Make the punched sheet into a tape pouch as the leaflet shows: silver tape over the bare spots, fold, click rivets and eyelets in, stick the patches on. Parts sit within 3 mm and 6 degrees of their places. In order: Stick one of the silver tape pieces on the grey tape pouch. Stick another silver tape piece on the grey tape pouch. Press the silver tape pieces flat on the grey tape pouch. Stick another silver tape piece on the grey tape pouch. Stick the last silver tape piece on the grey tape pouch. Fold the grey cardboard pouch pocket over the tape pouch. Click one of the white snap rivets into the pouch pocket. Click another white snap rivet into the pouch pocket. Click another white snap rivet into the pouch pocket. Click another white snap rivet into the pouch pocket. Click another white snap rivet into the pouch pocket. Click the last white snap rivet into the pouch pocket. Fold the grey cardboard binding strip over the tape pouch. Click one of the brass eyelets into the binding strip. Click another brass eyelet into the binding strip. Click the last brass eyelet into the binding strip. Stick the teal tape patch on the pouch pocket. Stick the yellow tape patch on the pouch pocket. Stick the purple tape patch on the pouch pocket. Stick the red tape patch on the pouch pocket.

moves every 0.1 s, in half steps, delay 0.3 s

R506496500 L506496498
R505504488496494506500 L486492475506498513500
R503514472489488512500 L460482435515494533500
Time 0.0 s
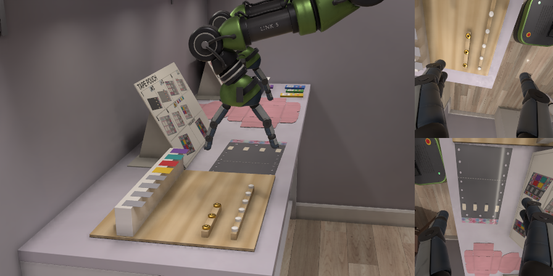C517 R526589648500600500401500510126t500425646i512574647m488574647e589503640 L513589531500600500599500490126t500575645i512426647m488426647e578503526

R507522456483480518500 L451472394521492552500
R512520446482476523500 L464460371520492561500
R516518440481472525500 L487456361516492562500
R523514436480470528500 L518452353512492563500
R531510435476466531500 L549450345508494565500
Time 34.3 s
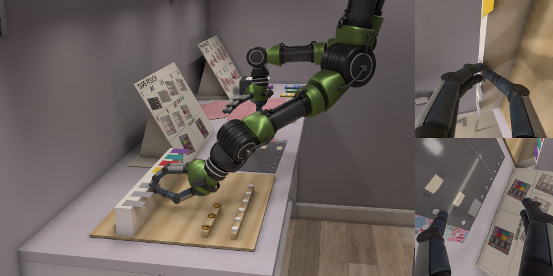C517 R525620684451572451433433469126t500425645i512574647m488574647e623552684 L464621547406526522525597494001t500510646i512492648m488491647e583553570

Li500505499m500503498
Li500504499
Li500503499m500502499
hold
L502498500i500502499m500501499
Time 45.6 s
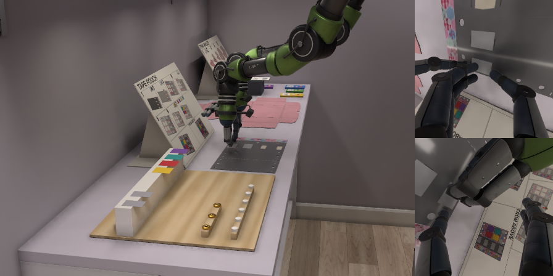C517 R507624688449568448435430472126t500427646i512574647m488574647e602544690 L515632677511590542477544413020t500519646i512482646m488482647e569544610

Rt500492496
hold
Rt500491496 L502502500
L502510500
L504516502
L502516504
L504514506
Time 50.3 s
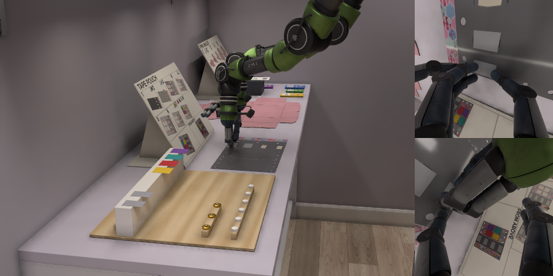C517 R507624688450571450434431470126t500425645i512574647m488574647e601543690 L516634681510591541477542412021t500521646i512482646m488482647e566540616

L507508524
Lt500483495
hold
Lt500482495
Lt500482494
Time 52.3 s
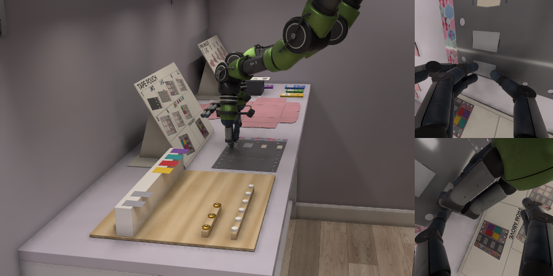C517 R506624689450572451433432469126t500424644i512574647m488574647e600543690 L516634682511591540476541412020t500520646i512482646m488482647e565539617

L505498520
L505496520
hold
L505496520
Rt500497499 Lt500477491
hold
Lt500476491
hold
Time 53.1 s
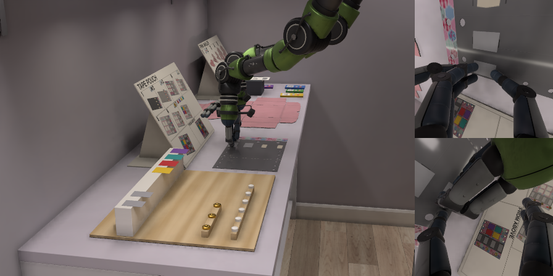C517 R506624689451572451433433469126t500424645i512574647m488574647e600543690 L516634682511591540476542412021t500521646i512482646m488482647e566540617

Lt500476490
Rt500498499
hold
hold
hold
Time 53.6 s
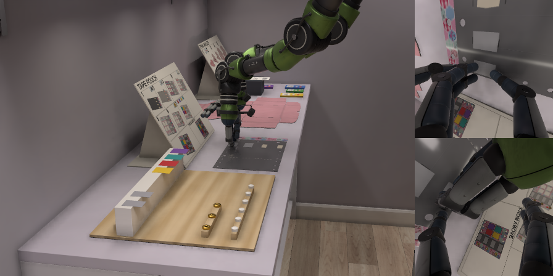C517 R506624689451572451433433469126t500424645i512574647m488574647e600543690 L516634682511591540477542412020t500519646i512482646m488482647e566540616

Rt500499500
Lt500508504
Lt500518508
Rt500495498 Lt500519507
L494500492
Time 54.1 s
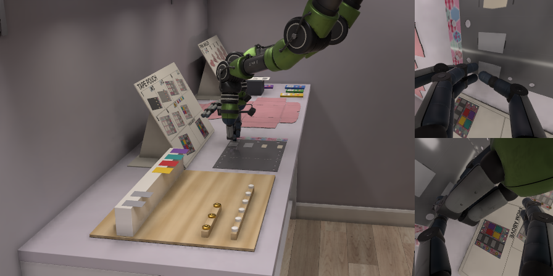C517 R507624689450572451433432469126t500426646i512574647m488574647e601543690 L517633685511590541476543413000t500498637i512482646m488482647e566539618

Rt500495498
Rt500495498
L498502498
hold
Rt500495498
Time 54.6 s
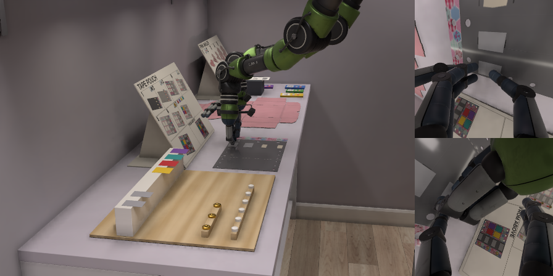C517 R507624689451572451433433469126t500426646i512574647m488574647e600543690 L517633684511590542476544413019t500518645i512482646m488482647e566540617

L498500498
R504524484 L498498498500498500500
R504516484 L498496494500496500500
R504506484 L498494490500494500500
R504496484 L497494480
R506490492486508508500 L495494476
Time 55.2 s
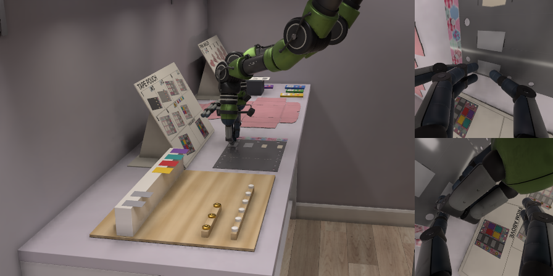C517 R507624689450572451433432469126t500425646i512574647m488574647e600543690 L516633684511590542477544413019t500519645i512482646m488482647e566540617

R506484512480520507500t500498499 L497498474
R505484530474530505500t500500499 L499502480
R505492540470536503500t500503501 L500504490
R503502536474532501500t500503501
R501514524t500503501 L502506500
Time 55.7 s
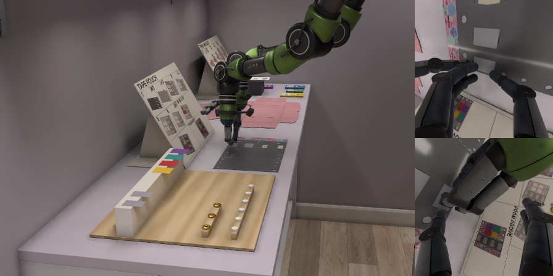C517 R506622689445566449434428479126t500421644i512574647m488574647e604545690 L515633680510590542479544413019t500519645i512482646m488482647e568543612

R502522510 L502506500
R502524500 L502508500
R502524496 L502506502
R500524496 L504504508
R498524496500500502500t500496499 L502502514
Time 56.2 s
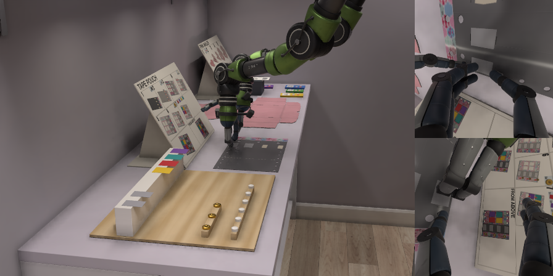C517 R507623695436559450432427500126t500426646i512574647m488574647e605545694 L515634680510590542479544413019t500519645i512482646m488482647e568543612

Rt500493498 L501502518
Rt500491497 L500500516
Rt500490496 L500498510
Rt500489496 L500496504
Rt500488495 L500496498
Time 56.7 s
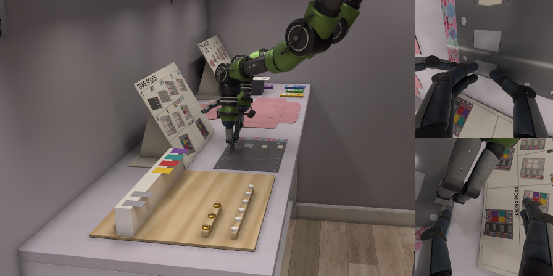C517 R507624696439561450429429501126t500431648i512574647m488574647e602543695 L516634682510590542478544413019t500519645i512482646m488482647e566541615

Rt500487495 L500496498
Rt500487494
Rt500486493 L498498500
Rt500486493 L498498500
Rt500485493
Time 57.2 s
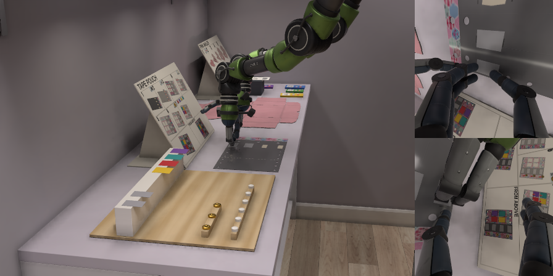C517 R507624696439561450429430501126t500429648i512574647m488574647e601542695 L516633682510590542479544413019t500519645i512482646m488482647e566541615

Rt500485493 L500496498
Rt500485492 L500494498
Rt500484492 L500490500
Rt500484492 L500490504
Rt500484492 L502492506
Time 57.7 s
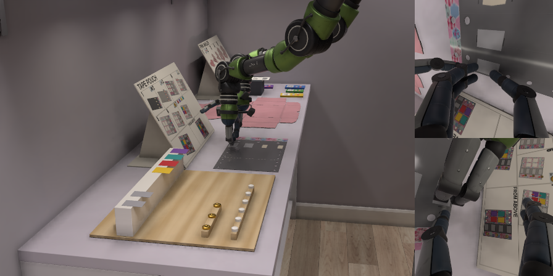C517 R506624696439561450429430501126t500428647i512574647m488574647e601542695 L516633682510590542479544413019t500519645i512482646m488482647e566541615

Rt500484491 L502494508
Rt500483491 L502494508
Rt500483491 L502496508
Rt500483491 L502498508
Rt500483491
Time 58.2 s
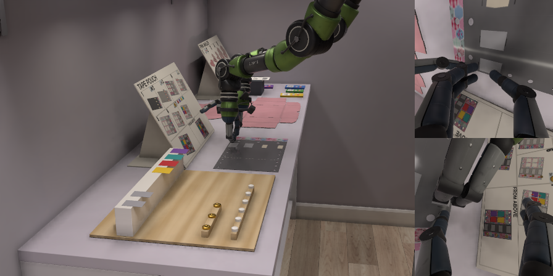C517 R506624696439561450429430501126t500427646i512574647m488574647e601542695 L516631683510590542479544413019t500519645i512482646m488482647e567541615

L500500504
Rt500482491
Rt500482490 L500500502
hold
hold
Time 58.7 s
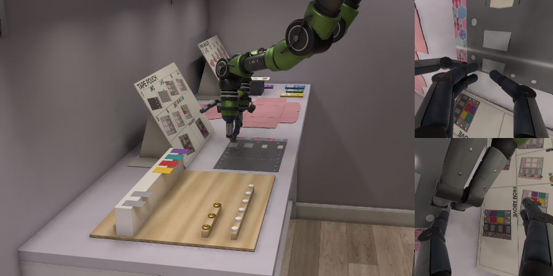C517 R506623696439561450429429501126t500426646i512574647m488574647e601542695 L517630684510590542479544413019t500519645i512482646m488482647e567541616

R508524494t500482490
hold
L502500502
Rt500481490 L502500506
hold
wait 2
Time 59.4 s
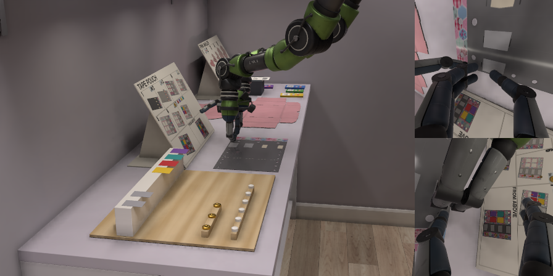C517 R506623695438561450429429501126t500426645i512574647m488574647e601542695 L517630685510590542479544413019t500519645i512482646m488482647e567541616

L500502500
L500504494494500502500
L498506488490500502500
Rt500481490 L497508482484500503500
L497510480482500503500
L497512482484500503500
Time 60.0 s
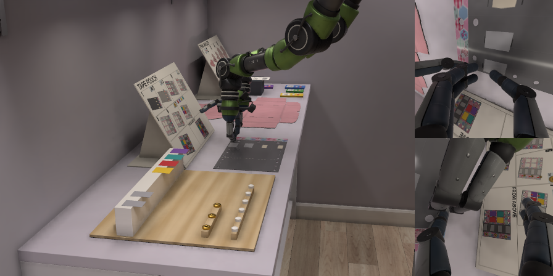C517 R506623695438561450430429501126t500425645i512574647m488574647e601542695 L517631685510590542479543412019t500519645i512482646m488482647e567540616

L496512488488500504500
hold
hold
hold
L500500500
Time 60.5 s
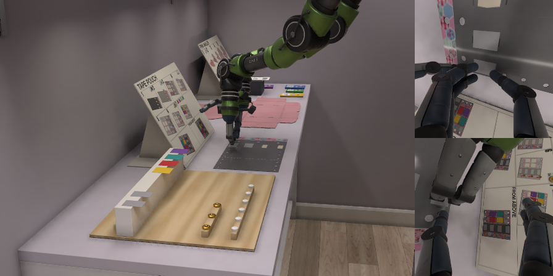C517 R506623696438561450429429501126t500425646i512574647m488574647e601542695 L516633681508595532478532408019t500519645i512482646m488482647e565538619

hold
Rt500481488
hold
L500502500
L500506500
L500512502
L502510508
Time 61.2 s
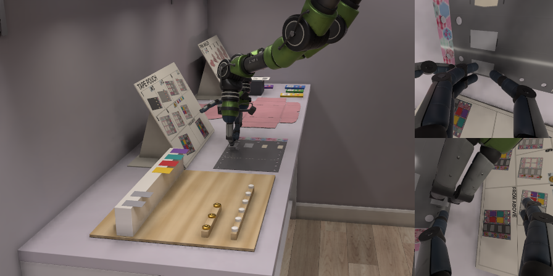C517 R506623695438561450429429501126t500425645i512574647m488574647e601542695 L516633681507595530477531408019t500519645i512482646m488482647e565538620

L504506512
L503502516
L505500518
L505502520500500500500
Rt500481490 L505502520
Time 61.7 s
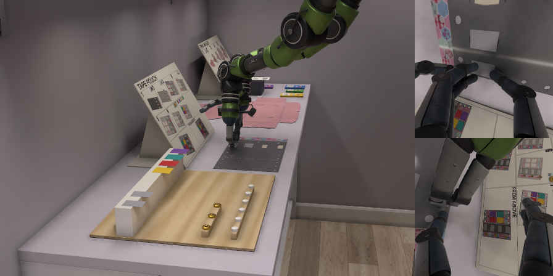C517 R506623695438560450430429501126t500425645i512574647m488574647e601542695 L516635682507595530477531408020t500519645i512482646m488482647e564537621

L503504516t500494500
Lt500491499
Lt500489499
Lt500487498
Rt500482490 Lt500486497
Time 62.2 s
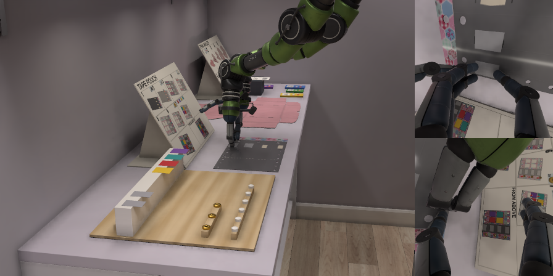C517 R506623695438561450430429501126t500424645i512574647m488574647e601542695 L517634683507596529478529407027t500526646i512482646m488482647e563534625

Lt500485497
Rt500483491 Lt500484496
Lt500484496
L504504514t500483495
L503502516t500482495
L503500518t500481495
L503498518t500481494
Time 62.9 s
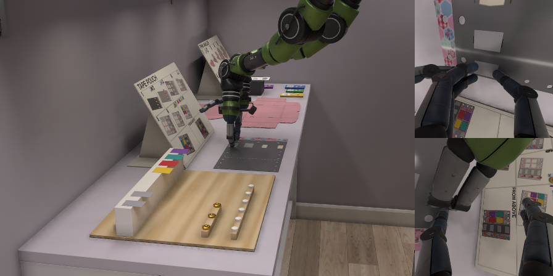C517 R506623695438561450430429500126t500425646i512574647m488574647e601542695 L517634683507596528478529407025t500524647i512482646m488482647e563534625

Lt500480494
Lt500479493
Lt500478493
Lt500477492
Rt500484490 Lt500477492
Lt500476491
hold
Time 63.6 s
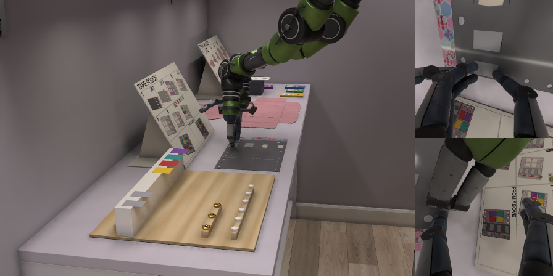C517 R506623696439561450429429500126t500424646i512574647m488574647e601542695 L517634683507596528478529407024t500523647i512482646m488482647e563534625

Lt500476490
L501496518t500476490
Rt500485492
Lt500504502
Lt500516507
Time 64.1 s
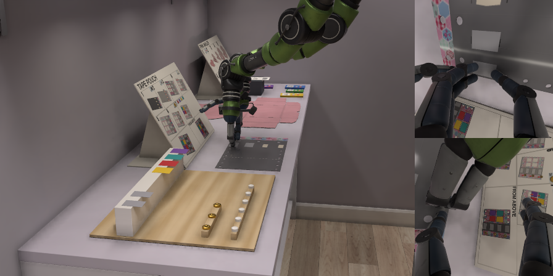C517 R506623696439562450429429499126t500424644i512574647m488574647e601542695 L517634684507596529478529407016t500516645i512482646m488482647e563534625

Rt500484492 L500500498t500517507
hold
Lt500505501
hold
hold
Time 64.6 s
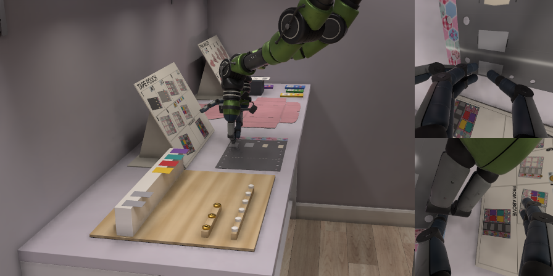C517 R506623696439561450429429500126t500425645i512574647m488574647e601542695 L518634686507595530477531408016t500516645i512482646m488482647e563534625

hold
hold
Rt500485492
L498500498
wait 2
R508526484 L497498484504498498500t500495500i500505500m500505500
R507526478 L495498470506496498500
R507526472 L493500462506496498500m500505500
R507526464 L495500466i500501500m500502500
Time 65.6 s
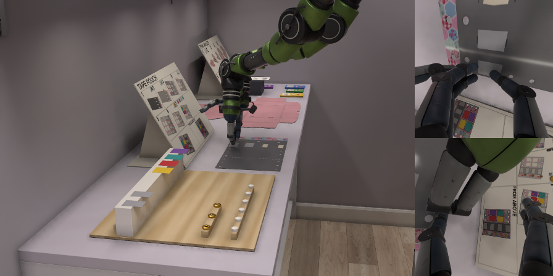C517 R506623696439561450429429500126t500425645i512574647m488574647e601542695 L517634686507595530477531408019t500519645i512482646m488482647e563534625

R509526460 L495504478t500498499i500502499m500503499
R509528458 L496506486t500499500i500501500
R509528464t500487493 L498510492t500498499i500502499
R509528468 L500512498i500501500
Rt500488494 L502510504m500501500
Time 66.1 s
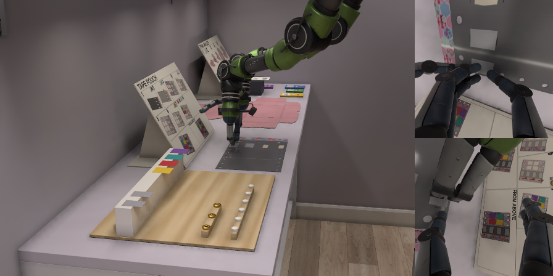C517 R506623694439562451429429498126t500423645i512574647m488574647e602543694 L516634680507594533479534408008t500513645i512487646m488488646e567540617

Rt500489494 L502504512
R509528480 L502500516
R507528480 L501498518
R507528478t500489494 L503498518
R507528476t500490494 L503498518
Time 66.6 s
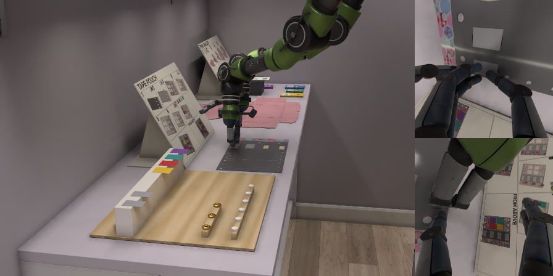C517 R506623691439563451429430498126t500423645i512574647m488574647e602544693 L517635680507594533480534408006t500512644i512488646m488490646e566539618

R507528476 L503498516
R507526476t500491495 L504498512
R507526476
Rt500491496 Lt500501501i500499501m500498501
Rt500492497 Lt500500501i500499500m500499500
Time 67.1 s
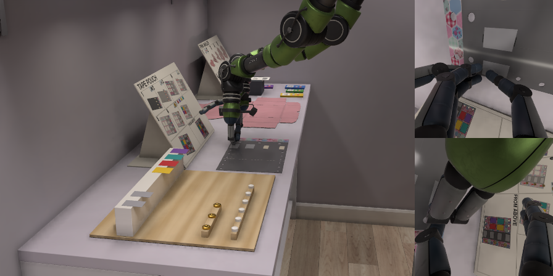C517 R506623691440563451429430497126t500423644i512574647m488574647e602544692 L518635685507594533479534408005t500512644i512489646m488490646e564536622

hold
Rt500493497 Li500497501m500497501
Li500496502m500496502
Lm500495502
Rt500493497 L498500498i500495502m500495502
Rt500494497 L496496492i500495502m500495502
L495492482504500500500i500495502m500494502
L495492464520500495500i500495502
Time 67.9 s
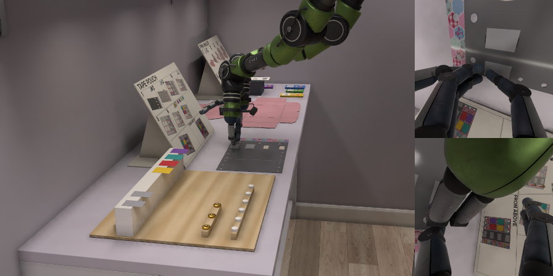C517 R506623691440563451429430496126t500423645i512574647m488574647e602544692 L518635685507594533480534408003t500512645i512491646m488491645e564536623

L494494448536500491500i500498501m500498501
L494498442542500489500i500501499m500502499
Rt500493497 L494498448538500493500i500502499
L495502462526498495500i500502499
L497506476516498496500m500501500
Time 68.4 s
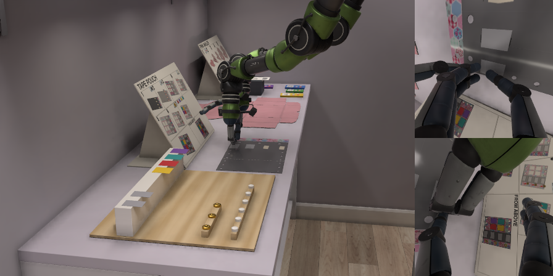C517 R506623691440563451429430497126t500425645i512574647m488574647e603544692 L517633681509591541480543412009t500512645i512486648m488486647e568542613

L498506490508500498500
Rt500493496
Rt500493496
hold
L498500496
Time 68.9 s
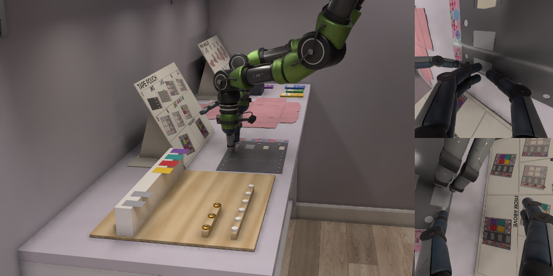C517 R506623690440563451429430497126t500425646i512574647m488574647e603544692 L516633674512580558483560421007t500512645i512488647m488488647e573548601

hold
L498500498
hold
hold
L498506496
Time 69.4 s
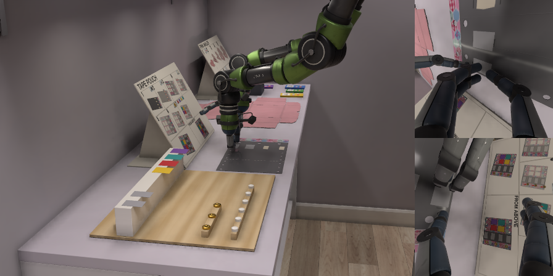C517 R506623690440563451429430498126t500425645i512574647m488574647e603544692 L516634673513580558483560422006t500512645i512488647m488488647e573548601

L496512496
Rt500492497 L498512500
L500508508
L502502514
L502502516t500501501
Rt500492496 L503502518502498500500
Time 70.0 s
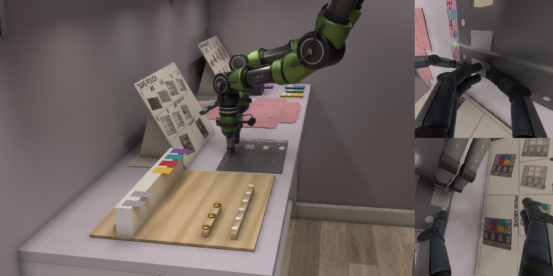C517 R506623690440563451429430498126t500425646i512574647m488574647e603544692 L516635673513580558483560422006t500512645i512488647m488488647e572548602

L503502520
hold
hold
Lt500497500
Lt500496500
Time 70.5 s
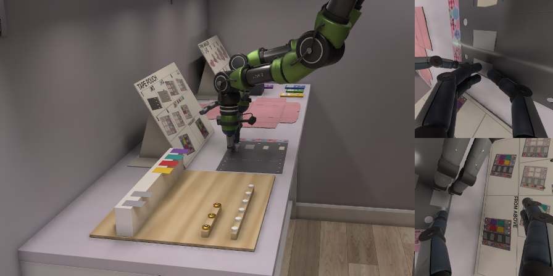C517 R506623690440563451429430497126t500424645i512574647m488574647e602544692 L516634674512581558483559421009t500515646i512488647m488488647e572547603

hold
Lt500495499
Lt500494499
Lt500493499
L503504518
L503502520t500493499
L503500520t500492498
L503500520t500491498
Rt500493497 L503498518t500489497
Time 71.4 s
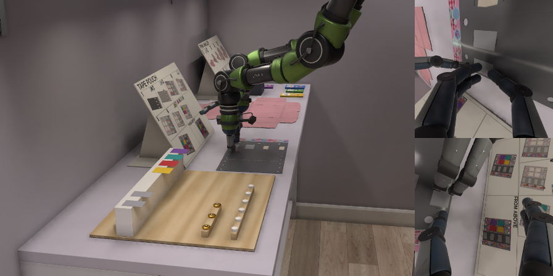C517 R506623690440563451429430497126t500425645i512574647m488574647e602544692 L516634675512581557483559421010t500515646i512488647m488488647e572547603

Lt500488497
Lt500486496
L501500516t500485495
Lt500484495
Lt500483494
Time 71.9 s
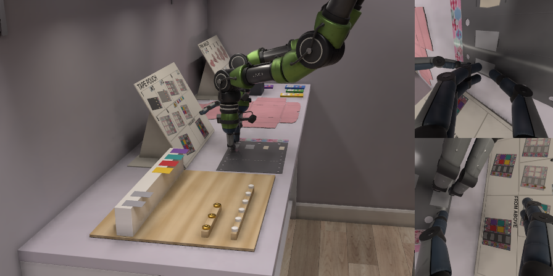C517 R506623690440563451429430497126t500425646i512574647m488574647e603544692 L517634675512581557483558421012t500518647i512488647m488488647e572547603

Lt500482494
Lt500482493
Lt500481492
Rt500494496 Lt500480492
Lt500480492
Lt500480492
L501494520t500479491
L503492522
L501492520t500486494
Rt500492497 L502496504t500509504
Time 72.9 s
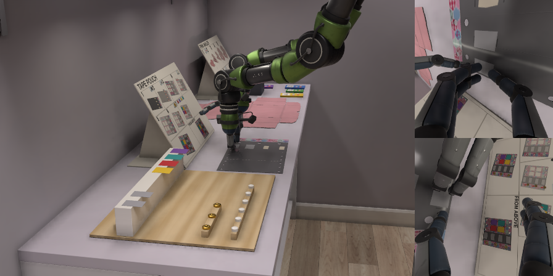C517 R506624690440563451429430497126t500425645i512574647m488574647e603544692 L517634675512581557483558421010t500516647i512488647m488488647e572547603

Rt500491497 Lt500514506
Rt500490497 Lt500512505
hold
Rt500489496 Lt500503501
hold
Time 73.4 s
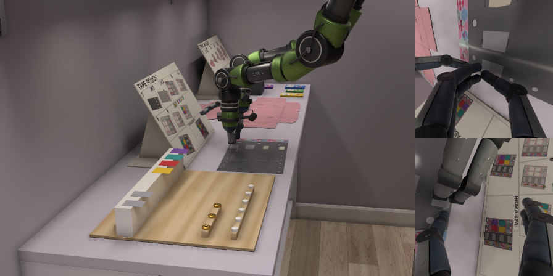C517 R506624690439562450429430499126t500427646i512574647m488574647e603544692 L517632678512580559483560422000t500506643i512488647m488488647e572547604

Rt500490495
Rt500490494
hold
Rt500489494
L500500498498500500500
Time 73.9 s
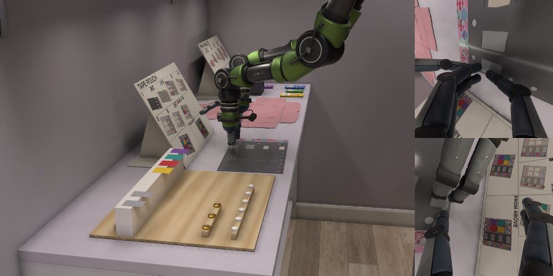C517 R506623690439562450429430499126t500426647i512574647m488574647e603544692 L517632678512580559483560422006t500512645i512488647m488488647e572547603

R504526486 L498502492488500502500
R504530486 L497504484478500503500
R504534486t500489494 L495504480472498505500
R504536486 L497504480470498507500
R504536486t500488494 L494506486476498505500
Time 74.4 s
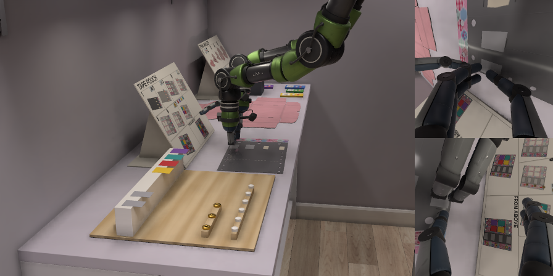C517 R506623690439562450429430499126t500426646i512574647m488574647e603544692 L517632677512581557483559421007t500512645i512488647m488488647e572547604

Rt500486494 L496506490484500504500
L496506494
L496504498496500500500
Rt500485493 L496502500
Rt500484493
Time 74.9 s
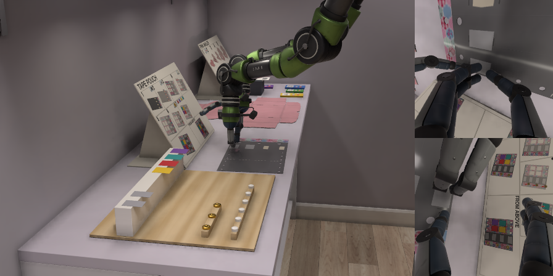C517 R506624690440563450428431499126t500428646i512574647m488574647e601543693 L516633674508591541482542411007t500512645i512488647m488488647e570545608

hold
Rt500484492
Rt500484491
hold
Rt500484491
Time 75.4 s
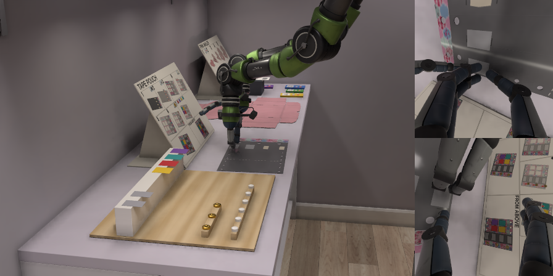C517 R506624690440563451428431499126t500427647i512574647m488574647e601543693 L516634673508591540482540410007t500512645i512488647m488488647e570545609

Rt500483491
Rt500483491
hold
Rt500483490 L496502500
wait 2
Rt500482491
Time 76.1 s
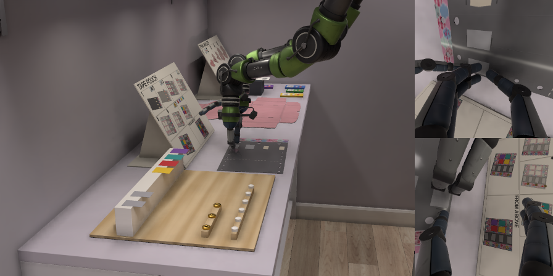C517 R505624690440563451428431499126t500426646i512574647m488574647e601543693 L516634673508591540482540410007t500512645i512488647m488488647e570545609

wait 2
Rt500482491 L498508502
L500512504
L500512508
Rt500482490 L502506512
L502502516
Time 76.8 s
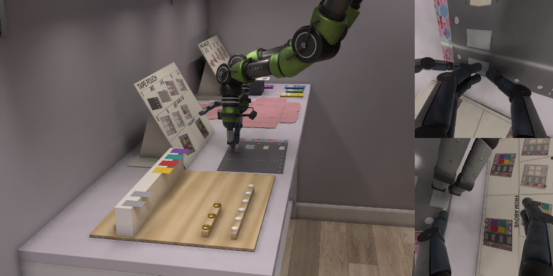C517 R505624690440563451428431499126t500426646i512574647m488574647e601543693 L516634673508591540482541410007t500512645i512488647m488488647e570545609

L503502520
L503502522
L503502524
R508538486 L503504526
L503504526t500494499
